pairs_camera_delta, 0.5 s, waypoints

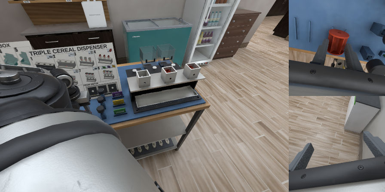R 515 83 -12, 80 16 58, 52 31 -80, 110. L -296 84 539, 0 69 72, 97 -19 18, 36. Base. Head 45 46. Camera 510, 0 -70 -72

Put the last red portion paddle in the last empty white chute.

R: position x=+0 y=+0 z=+0 | L: position x=+0 y=+4 z=+4 rotation rx=+0.1 ry=+0.0 rz=+0.0 grip=-23
